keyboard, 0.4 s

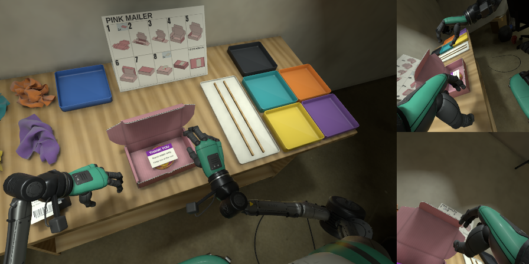R 56 629 354, -41 59 70, -18 -80 57, 38, tips 15 20 124, 24 73 126, 6 74 125, -10 40 66, -21 39 60. L -172 703 208, 11 99 -5, -78 6 -62, 63, tips 15 -9 124, 24 -85 125, 6 -89 125, -10 -41 66, -21 -39 60. Base. Camera 1654, 11 84 53, 99 -13 0

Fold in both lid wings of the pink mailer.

R> d31 r3 w37 k12 q3 x4 thumb -1 -5 0 index 0 2 0 ring 0 1 2 little 0 0 1 L> a11 r19 w35 k3 q14 l5 x24 thumb 0 -5 0 index 0 9 0 middle 0 8 0
